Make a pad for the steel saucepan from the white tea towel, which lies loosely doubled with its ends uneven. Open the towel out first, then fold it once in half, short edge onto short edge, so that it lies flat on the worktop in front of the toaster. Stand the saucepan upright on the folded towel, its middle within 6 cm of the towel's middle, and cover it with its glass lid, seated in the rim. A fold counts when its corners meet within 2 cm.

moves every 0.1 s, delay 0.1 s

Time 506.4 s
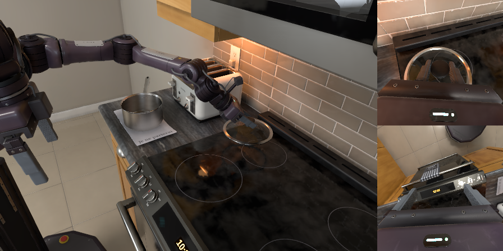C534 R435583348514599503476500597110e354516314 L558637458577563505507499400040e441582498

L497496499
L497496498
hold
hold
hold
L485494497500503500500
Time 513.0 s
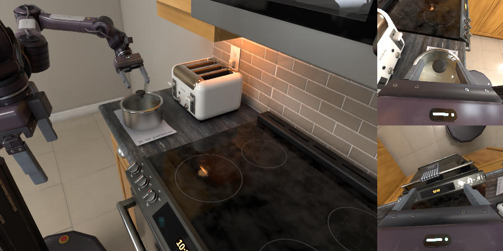C534 R434583348514599503476500597110e354516315 L448617508544563436417500444075e339562534

L491473511e496492496
L495485505
hold
L499499500
hold
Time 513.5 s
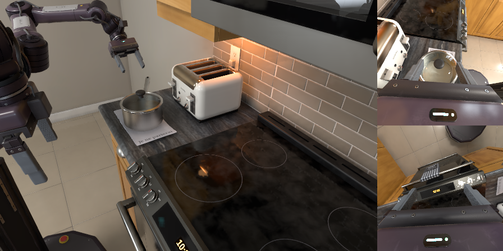C534 R434583348514599503476500597110e354516315 L445607513544563435417500444075e338560533

hold
hold
hold
hold
hold
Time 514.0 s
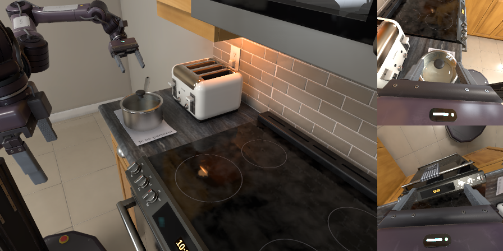C534 R434583348514599503476500597110e354516315 L445607513544563435417500444075e338560533

hold
hold
hold
hold
hold
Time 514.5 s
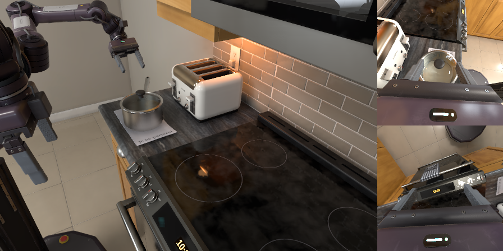C534 R434583348514599503476500597110e354516315 L445607513544563435417500444075e338560533

done
